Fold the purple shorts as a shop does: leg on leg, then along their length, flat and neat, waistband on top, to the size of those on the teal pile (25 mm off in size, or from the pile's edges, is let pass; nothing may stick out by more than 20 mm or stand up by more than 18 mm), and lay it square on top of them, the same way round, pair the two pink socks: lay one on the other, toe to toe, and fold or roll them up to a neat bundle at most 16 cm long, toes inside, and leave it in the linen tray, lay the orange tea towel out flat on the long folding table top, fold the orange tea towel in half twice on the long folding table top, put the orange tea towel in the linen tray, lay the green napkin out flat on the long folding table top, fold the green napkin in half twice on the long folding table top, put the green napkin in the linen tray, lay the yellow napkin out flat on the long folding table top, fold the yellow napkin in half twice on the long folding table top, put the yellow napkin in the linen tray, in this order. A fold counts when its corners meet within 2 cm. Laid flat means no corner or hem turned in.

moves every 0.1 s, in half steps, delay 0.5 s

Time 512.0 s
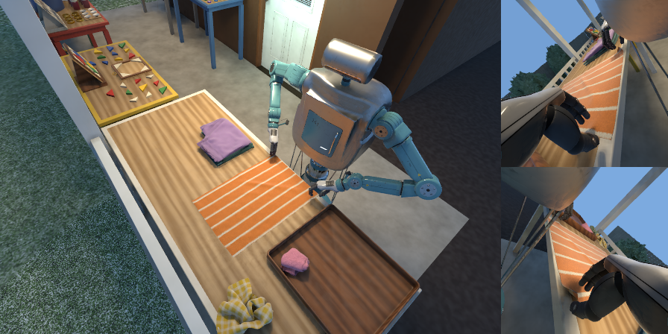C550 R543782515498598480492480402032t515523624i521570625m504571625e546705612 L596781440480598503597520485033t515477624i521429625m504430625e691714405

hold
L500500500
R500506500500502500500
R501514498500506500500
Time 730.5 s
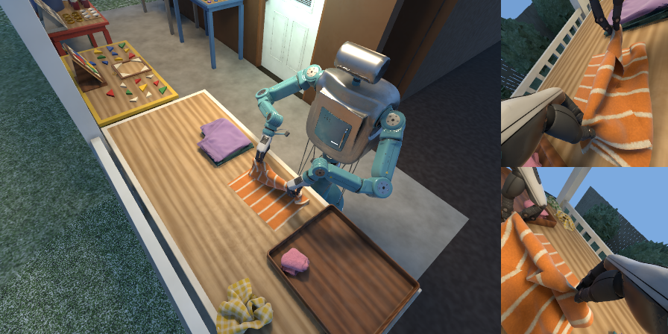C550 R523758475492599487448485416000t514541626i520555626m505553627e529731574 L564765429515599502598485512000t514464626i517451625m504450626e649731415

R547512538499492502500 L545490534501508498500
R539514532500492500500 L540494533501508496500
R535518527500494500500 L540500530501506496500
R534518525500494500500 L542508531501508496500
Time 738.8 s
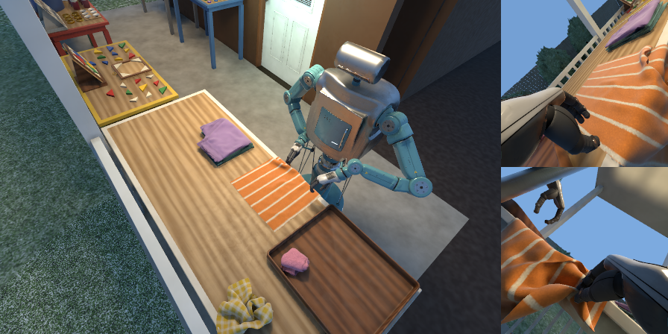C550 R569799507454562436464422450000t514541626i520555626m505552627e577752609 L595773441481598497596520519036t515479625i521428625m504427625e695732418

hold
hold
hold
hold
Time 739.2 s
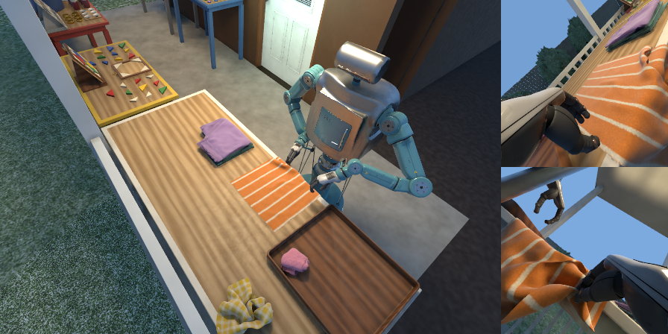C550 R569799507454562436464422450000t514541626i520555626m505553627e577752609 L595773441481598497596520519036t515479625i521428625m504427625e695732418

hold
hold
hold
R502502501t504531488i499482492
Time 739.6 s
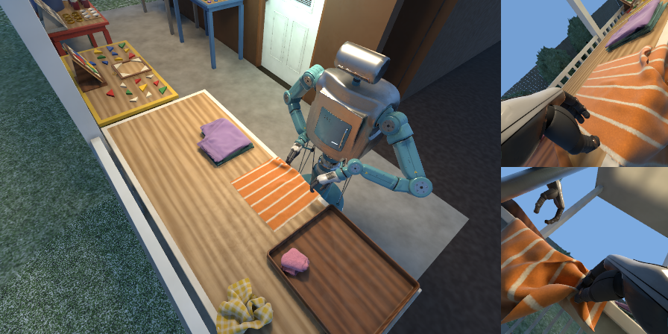C550 R569799507454562436464422450000t514541626i520555626m505552627e577752609 L595773441481598497596520519036t515479625i521428625m504427625e695732418

Rt503519493i500490495m500496496
R503502502t502497498i502506499m499511499
R503502502t501482499i503517500m500516499
R503504502t500479499i501517500m500515499
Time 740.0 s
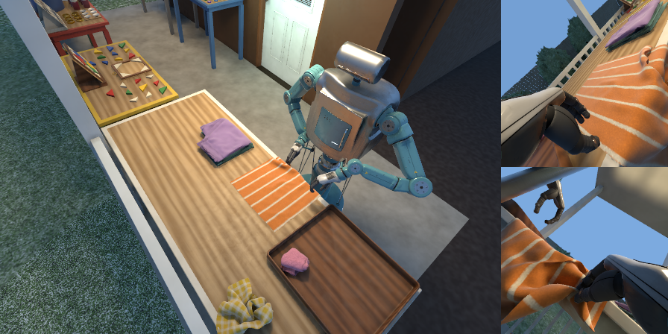C550 R569799507454562436464422450000t514541626i520555626m505552627e577752609 L595773441481598497596520519036t515479625i521428625m504427625e695732418

R503504502m500512499
Rt500493499i500504499m500506499
hold
Ri500499500
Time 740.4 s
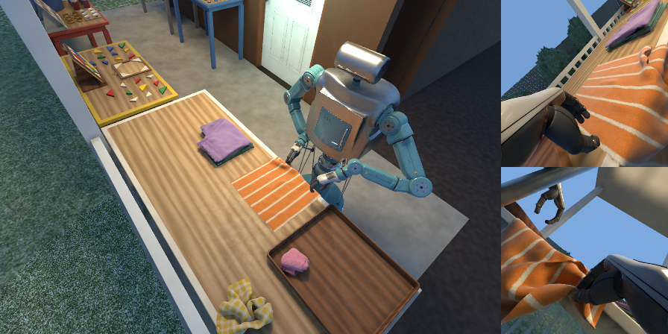C550 R569800507454562436464422450009t516538625i521561625m504562626e577752609 L595773441481598497596520519036t515479625i521428625m504427625e695732418

hold
hold
hold
R508502523 L488500493
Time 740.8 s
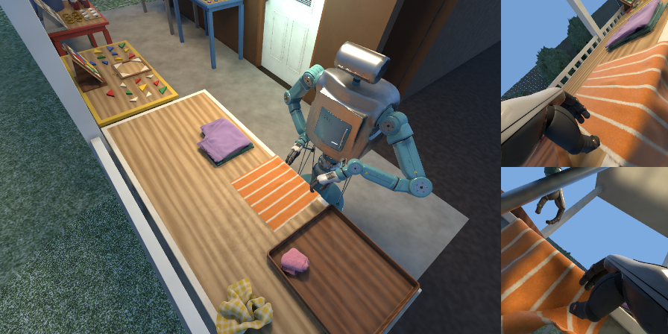C550 R570800508454562436464422450036t515522624i521573625m504573625e577753609 L595773441481598497596520519036t515479625i521428625m504427625e695732418

R512504544 L474500485
R503500555504498498500 L462500477
R486486552508496496500 L456500472500500497500
R468458546513492492500 L453500472501498496500
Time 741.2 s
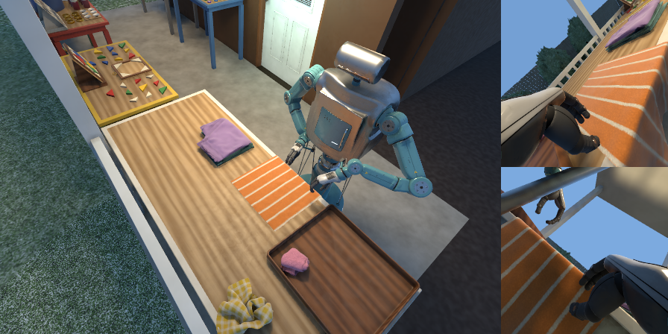C550 R570800508454562436464422450036t515521624i521572625m504573625e577753609 L595773441481598497596520519036t515479625i521428625m504427625e695732418

R458430536518490489500 L455502476501494496500
R459418521520490487500 L458502476501494496500
R462422507520490487500 L459504474501494496500
R458436486522494487500 L458504473501494496500
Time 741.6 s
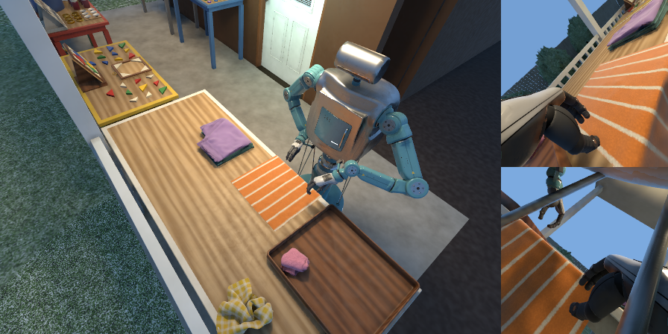C550 R570799518456565438463424447036t515521624i521572625m504573625e574747616 L588773437481598497596519519036t515479625i521428625m504427625e689734417

R451448465525498486500 L458502476501494496500
R444458448526500485500 L458502476501494496500
R440464440525500484500e445506453 L461502475501496496500e455498496
R448476443521500486500 L468504479501496496500
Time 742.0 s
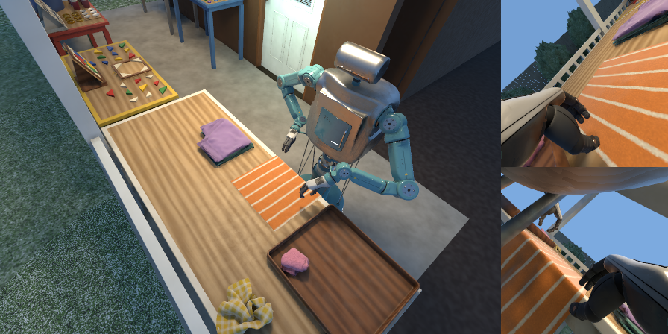C550 R562785523466576445461435434036t515521624i521572625m504573625e561730625 L579774432485599497596515523036t515479625i521428625m504427625e679737417

R460488457516500489500 L478502486
R480496477509500494500 L489502494501498498500
hold
R500500500
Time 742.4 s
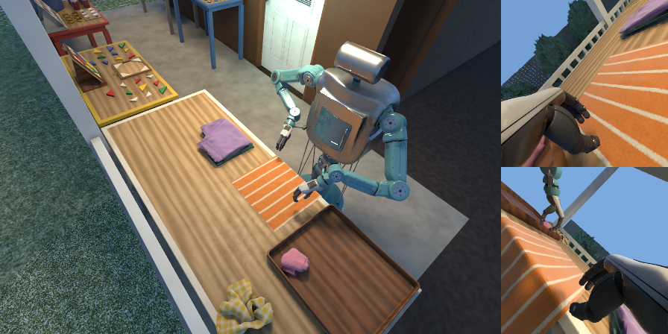C550 R551776514476588460456453424036t515521624i521572625m504573625e551727620 L570775427489599497596512527036t515479625i521428625m504427625e669738417

hold
hold
hold
hold
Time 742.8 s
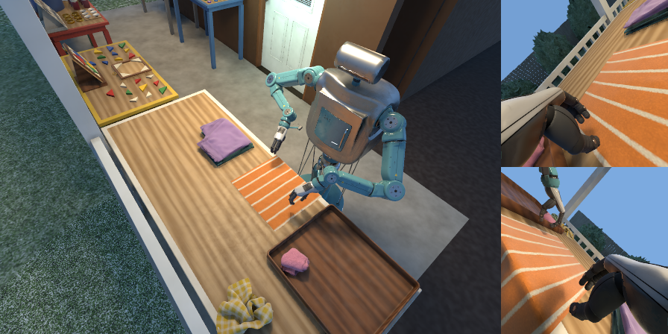C550 R546774509480592466454461420036t515521624i521572625m504573625e546729614 L567775425491600498595510528036t515479625i521428625m504427625e666738417

hold
hold
hold
R483500482504502498500t500502500i500497500m500497500 L490500493500498500500t500496500i500503500m500503500
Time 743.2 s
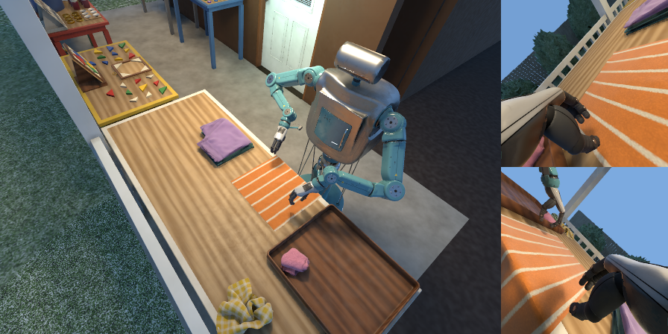C550 R546774509480592466454461421036t515521624i521572625m504573625e546729614 L567775425490600498595510529036t515479625i521428625m504427625e666738417

R463500462508506493500t500504500i500495500m500492500 L478500483500496500500t500494500i500505500m500505500
R443500442512508491500i500495500m500496500 L465500476500494497500i500505500m500505500
R433500429514508491500t500503500i500495500m500495500 L459504471501494496500t500495500i500505500m500505500
R429500424516510489500t500503500i500496500m500496500e461518408 L456504469501492496500t500496500i500504500m500505500
R430502427515510486500t500503500 L457506467501492498500t500496499m500501500
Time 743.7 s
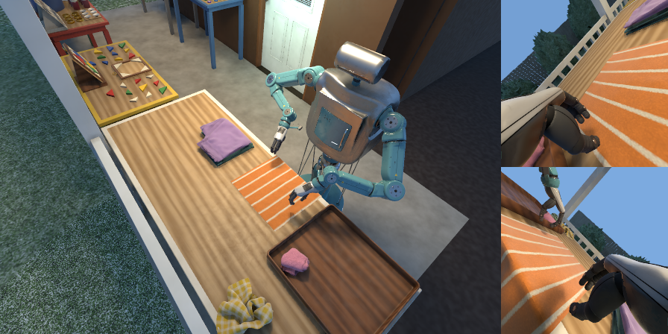C550 R545774508480592467454461420036t515521624i521572625m504573625e545730613 L567775425490600498595510529036t515479625i521428625m504427625e665738417

R427504430515510486500t500503500 L458506469501492498500t500499500m500502500
R428504433516510489500t500501500m500501500 L462508471500492497500t500496499i500503499
R428502433516510489500t500505499i500496499m500498500 L460508473500492497500t501490497i500507498m500504499
R429504434516510489500t500501500i500499500m500500501 L462510474500492497500t499500500i500500501m500501500
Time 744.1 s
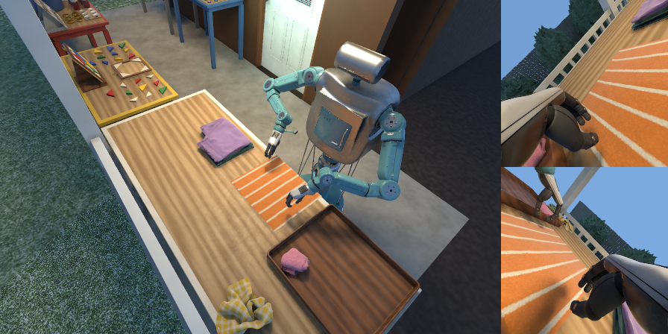C550 R533774496484596476447471420026t515525624i521565625m504566625e539735597 L560776419493600498594508533023t515472625i521434625m504434625e657738418

R431508435512510491500t500504499i500497499m500499499 L463510472501492498500i500498501
R433516439509508494500t501511497i500493498m500496498e490484417 L465516473501494498500
R435530443505504496500t499500500i500501500m500499500 L465524473
R439542449t500503500i500499500m500499500 L469532474t500501500i500499500
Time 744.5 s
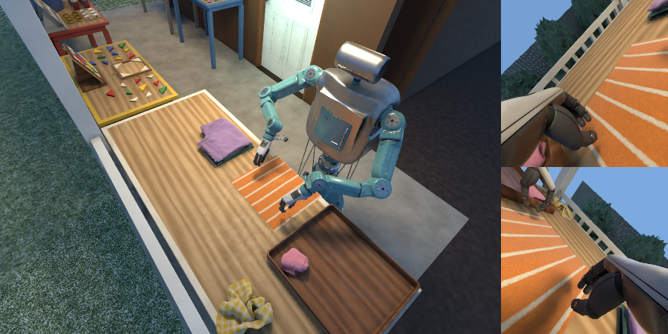C550 R519775482492599488439486422021t516528624i521563625m504564625e533735578 L551777413495600498592505538016t516468624i521438625m504436625e648737419

R450542460t499494502i500505501m500503501 L476530479
R463534472 L485522486
R481520486i500503501 L493512492
hold
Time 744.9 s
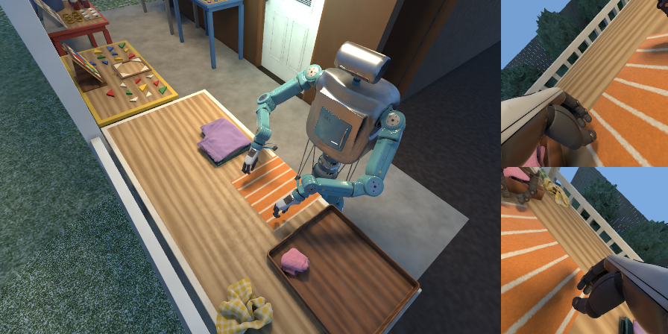C550 R504778469498600498434497425009t516536622i521558624m504561624e531732560 L544780408497600499590503543017t515469624i521437625m504437625e639735422

hold
L500500500
hold
hold
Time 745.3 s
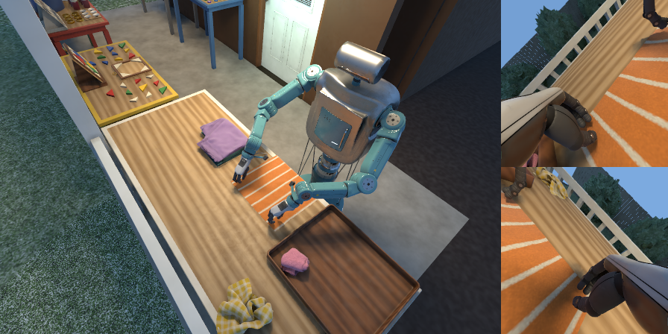C550 R495786461499600498434498425017t515531624i521562625m504563625e533732550 L539786404497600499590503543018t515470624i521437626m504437625e635735424

hold
R500506500 L502506501
R498514499 L502514501
R498518499 L502518501
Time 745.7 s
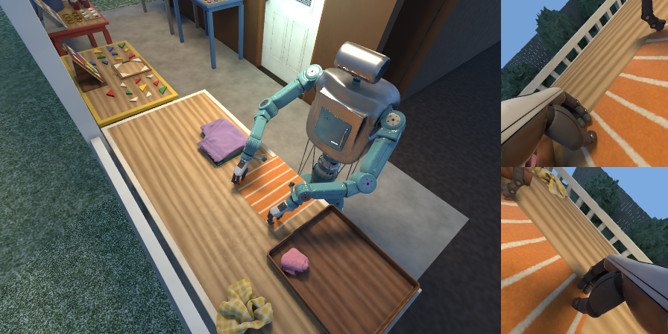C550 R495786461498600498434497425018t515530624i521563625m504563625e533732550 L539786403497600499590503543018t515470624i521437626m504437625e634735424

R498516499 L502516501500498500500
R500510500 L502510501
hold
R500508500 Lt501501501
R500506500
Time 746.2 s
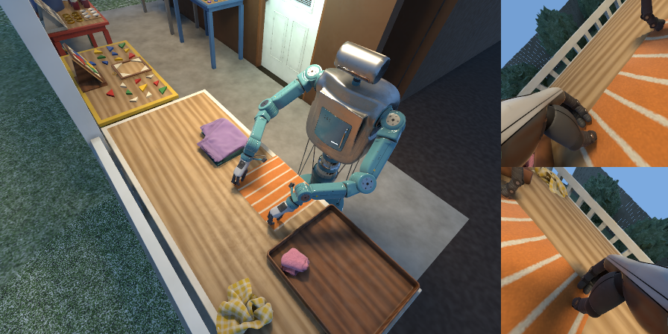C550 R495788461498600498434497425018t515530624i521563625m504563625e533733550 L539788404497600499590503543018t515470624i521437626m504437625e635735425

L501506498
Rt501500501
Lt502502501
L500508500
hold
R496506499t502500500 L497508498
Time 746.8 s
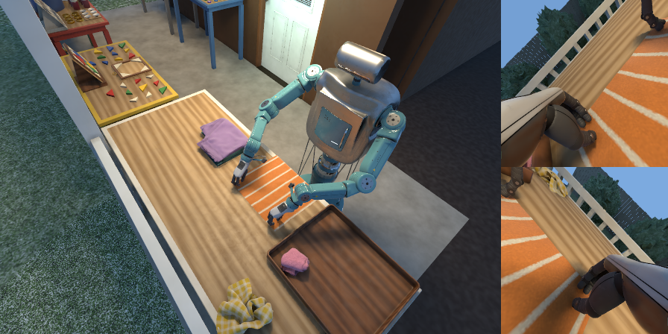C550 R495788461498600497434497425018t514530624i521563625m504563625e533733549 L539788404497600499590504543017t515469624i521437626m504437625e634735425

R491506496 L490506493
R484504488 L482504487
R476504482 L474504481501502498500
R473502480499502502500t500502499 L470504477t500499499
R473502480 L468502476
R474500481t499502499 L473502480
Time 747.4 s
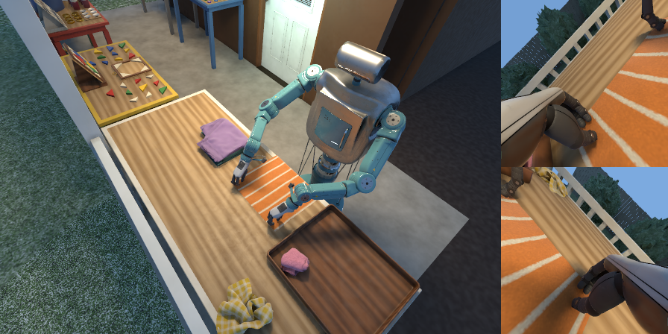C550 R494788461498600498434497425019t516529625i521563625m504563625e533732549 L539788403497600499590503543019t516471625i521437626m504437625e633735425

R480500487 L479500484t499498499
R489500492 L487500490t499498499
R495500496
Rt499500500 Lt500499500
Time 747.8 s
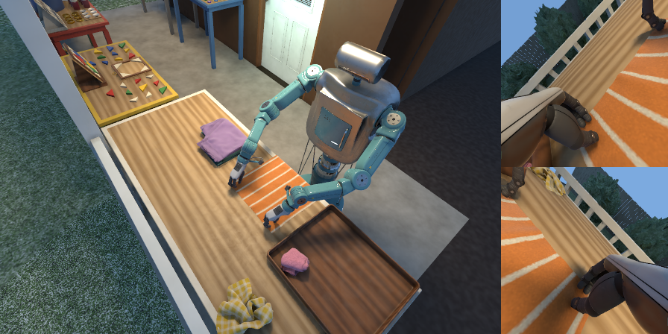C550 R489788457498600497433497425019t516529625i521563625m504563625e534730542 L533788399498600500590502543020t516472625i521437626m504437625e625730427

Lt500500501
hold
hold
hold
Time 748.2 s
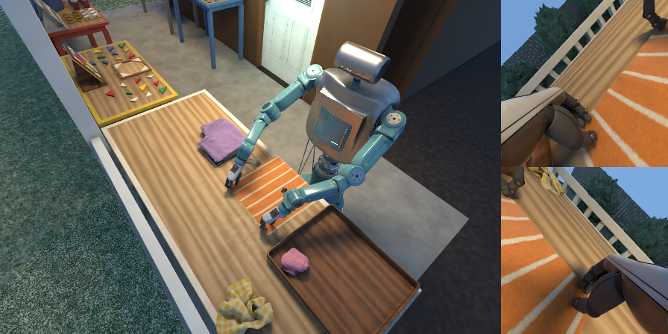C550 R486788455498600497433497426018t515531624i521563625m504563625e535728538 L530788397498600499590502543018t515469624i521437626m504437625e620727429

R504484501503500500500t500495500i500505500m500504500 L502480501t500504500i500497500m500496500
R509466504t500489500i500510500m500510500 L506462505500498500500t500509500i500491500m500490500
R522458517501502498500t500485500i500515500m500515500 L524458515500496500500t500514500i500486500m500486500
R538466533501506498500t500485500i500515500m500515500 L542468527501492498500t500516500i500485500m500485500
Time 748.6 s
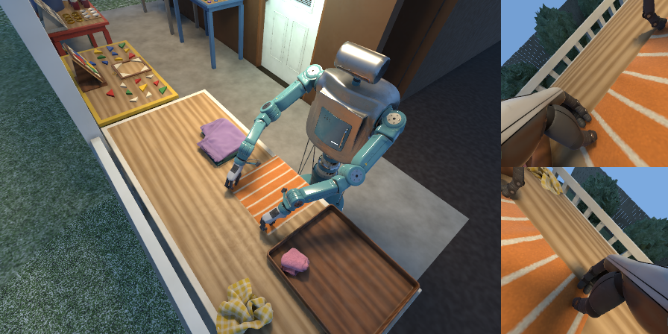C550 R486788455498600497433496426018t515531624i521563625m504563625e535728539 L530788397498600499590503543018t515469625i521437626m504437625e621727429

R554474551502508497500 L563474540502492497500
R568478566502510497500m500504500 L578478549502492497500
R576484572502510497500i500501500 L589484557502492497500
R580488570502508497500e499516574 L590488560502490497500i500499500
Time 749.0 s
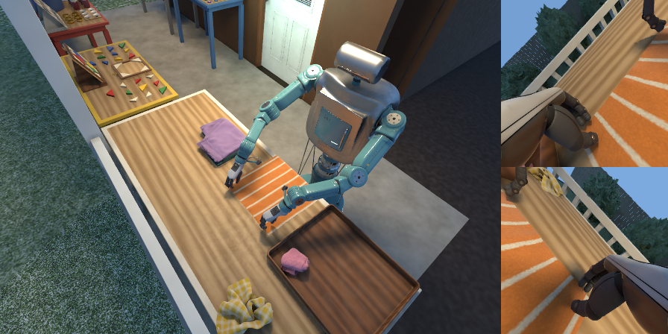C550 R488782456498600498433497426037t515521624i521573625m504573625e533728542 L532782398497600499590503544035t515477625i521428626m504428625e625729426

R576494565502508497500 L584496558502490497500e573520490
R571498561501508498500 L579502555501492498500
R568502559503508500500 L576506552501492498500
R569504557503508500500 L573510553501492498500
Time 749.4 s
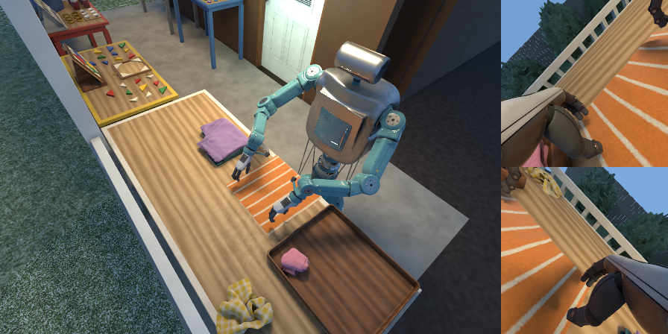C550 R502777469499600499428499430056t515512624i521582625m504582625e531733559 L547777408499600500587501549055t515489625i521418626m504418625e642736421

R569512557501508498500 L573514550501492498500
R567518558501508498500e515514544 L571516546501492498500
R555520547501506498500 L558514536501494498500
R539516532501504498500 L541512526501496498500
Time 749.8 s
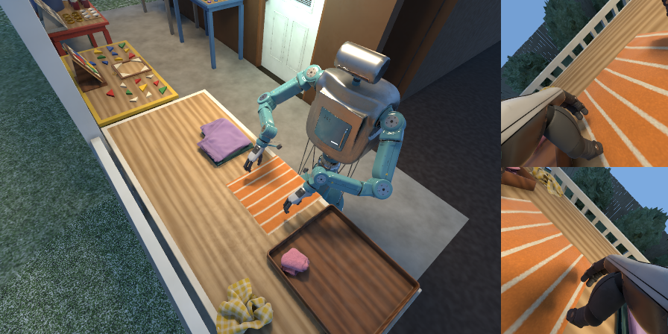C550 R517776482499600500424499435056t515511624i521582625m504582625e533736571 L564777419499600500584501555056t515489625i521418626m504418625e657740420

R519510514 L520508513
R506504505
R500502500
hold
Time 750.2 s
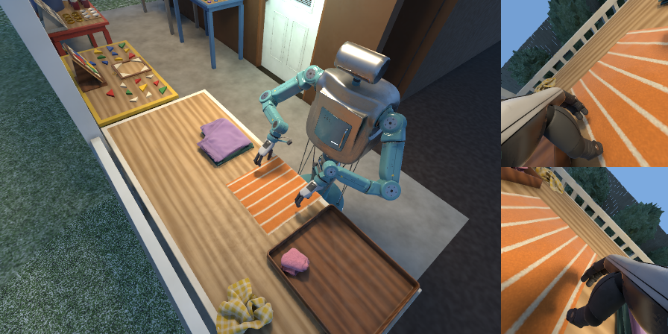C550 R530779493500600500421500439056t515511624i521582625m504582625e536739580 L578780429499600500580501559056t515489625i521418626m504418625e668744422

hold
R509506502499502502500 L506508505
R518514503 L514514508499500502500
R519520504498500503500 L516518509496500502500
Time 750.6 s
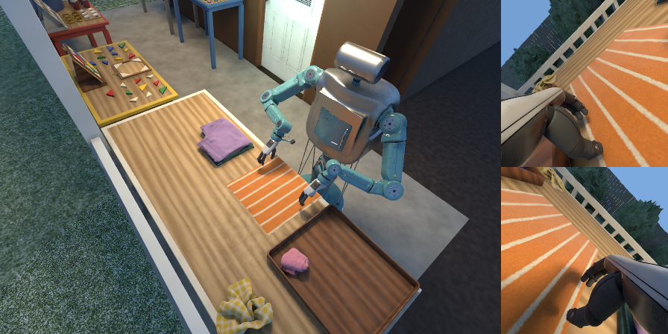C550 R533780495500600500420500440056t515511624i521582625m504582625e537740582 L581781430500600501580500560056t515489625i521418626m504418625e670744422

R512520504498500503500 L510520507
R505520504 L504522505
R502520501 L500522500
L500514500
R500504500 L500506500
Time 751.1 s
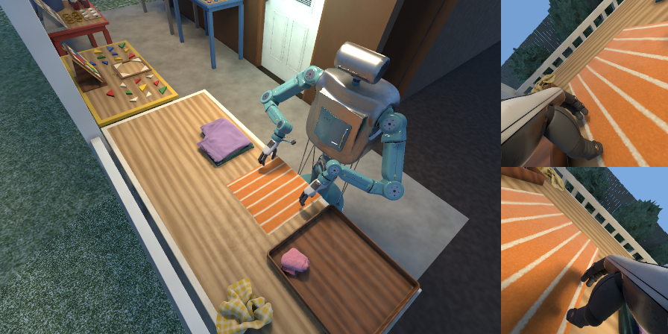C550 R535782495499600500420499440056t515511624i521582625m504582625e539742582 L583782431499600500580501560056t515489625i521418626m504418625e672745423

hold
hold
R500502500
R500504500 L500502500
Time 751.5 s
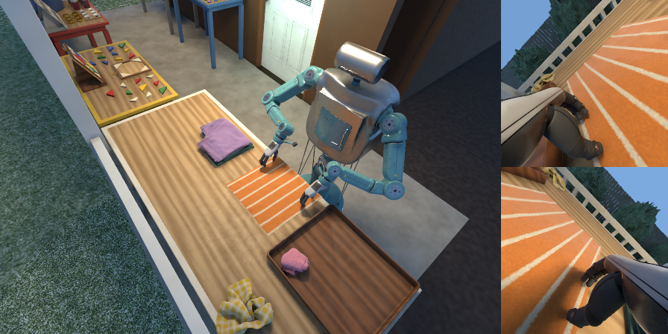C550 R536786496498600499420498440056t515511624i521582625m504582625e540743583 L584787432499600499580502560056t515489625i521418626m504418625e674746425

R500504500 L500504500
R500504500 L500506500
R500506500 L500506500
R500506500 L500506500
R500504500 L500504500
